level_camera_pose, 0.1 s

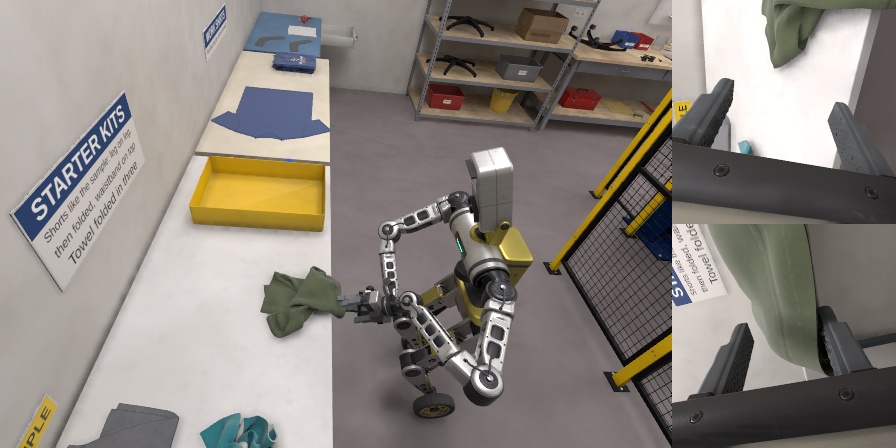R 142 1203 829, -100 4 -5, 4 100 0, 55. L 163 1043 689, -80 58 16, 57 81 -11, 80. Base. Camera 2010, 7 68 73, 99 -11 0
R535801457400504495504600500055 L541761422420558516557581489080 B500500500

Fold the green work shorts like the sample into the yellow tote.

R543801457400504495504600500055
